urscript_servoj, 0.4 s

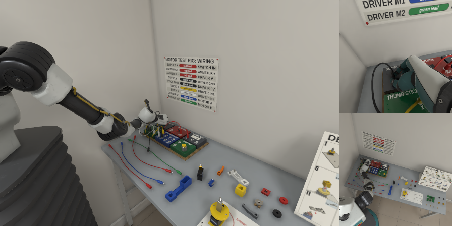R joints 23 23 46 -24 -30 114, 571 -541 57, 66 7 -75, 10 -99 0, 0, tips 15 36 124, 16 56 125, 7 43 70, -10 40 62, -21 39 56. Torso joints 452. Base. Camera -463 -476 580, 91 -11 -41, -15 -99 -7
servoj([0.3987, 0.4035, 0.7982, -0.4119, -0.5164, 1.9894])
rq_move(255)
set_thumb([0.015, 0.036, 0.124])
set_index([0.016, 0.056, 0.125])
set_middle([0.007, 0.043, 0.070])
set_ring([-0.010, 0.040, 0.062])
set_little([-0.021, 0.039, 0.056])
set_torso([0.452])
set_base([0.000, 0.000, 0.0000])

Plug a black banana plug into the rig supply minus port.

servoj([0.4179, 0.3951, 0.7134, -0.4716, -0.4595, 2.0458])
set_thumb([0.019, 0.066, 0.110])
set_index([0.022, 0.028, 0.111])
set_middle([0.007, 0.044, 0.066])
set_ring([-0.009, 0.040, 0.058])
set_little([-0.021, 0.039, 0.053])
set_base([0.000, 0.000, -0.0002])
